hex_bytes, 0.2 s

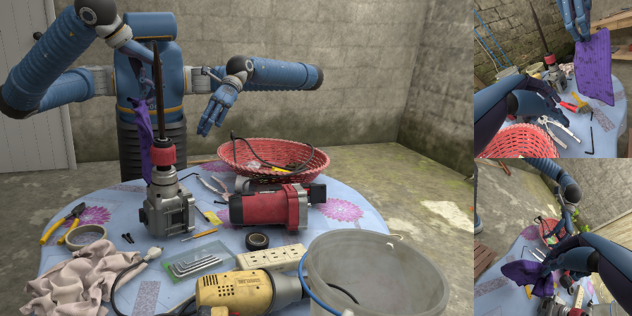R -229 207 882, 0 100 -1, 86 1 51, 0, tips 15 33 144, 24 49 142, 7 49 142, -9 36 58. L -85 311 969, -42 89 -20, -3 21 98, 34, tips 15 -16 145, 24 -66 142, 6 -66 142, -9 -31 71. Camera 1203, 2 38 93, 100 -4 0

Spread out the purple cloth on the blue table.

7FA80B8057F780F807FFF800800800800800800800800800800800800800800800800800800B3D800800800800800800800800800800800800
